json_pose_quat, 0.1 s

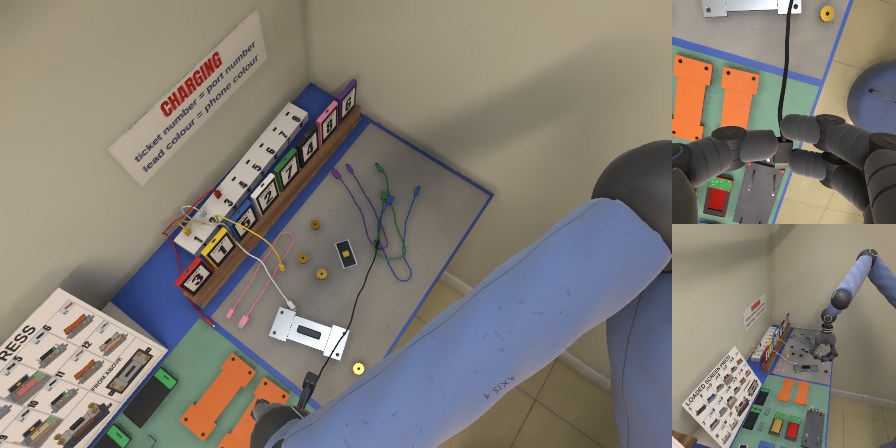R 495 -565 1044, 1 0 -100, -82 57 0, 5, tips 0 -16 159, 15 7 161, -15 15 160. Base. Camera 427 -610 1880, -8 -35 -94, -98 19 1
{"arm": {"position": [0.495, -0.565, 1.044], "rotation": [0.003, -0.463, 0.886, 0.000], "gripper": 0.005, "thumb": [0.000, -0.016, 0.159], "index": [0.015, 0.007, 0.161], "middle": [-0.015, 0.015, 0.160]}, "base": [0.000, 0.000, 0.000]}

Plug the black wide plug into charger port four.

{"arm": {"position": [0.485, -0.580, 1.107], "rotation": [-0.002, -0.477, 0.879, 0.000], "gripper": 0.000, "thumb": [0.000, -0.009, 0.155], "index": [0.015, 0.000, 0.157], "middle": [-0.015, 0.009, 0.158]}}
